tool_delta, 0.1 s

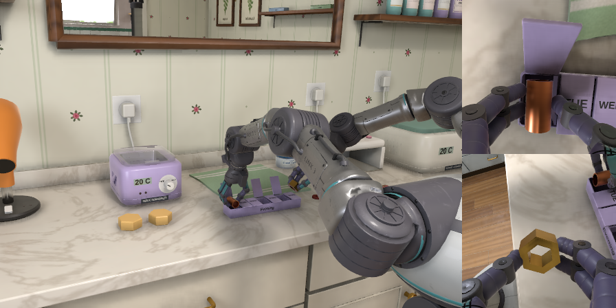R 159 326 934, -65 68 -32, -34 11 93, 20, tips 0 -16 95, 8 17 97, -8 15 97. L 15 386 981, -11 95 29, 91 -2 42, 16, tips 0 14 96, 8 -14 97, -8 -13 96. Camera 1224, 1 27 96, 100 -3 0

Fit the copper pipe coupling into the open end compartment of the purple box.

R500500500500500500485t500509496i500491498m500493498 L500500501500500500512t500508500i500494499m500492501
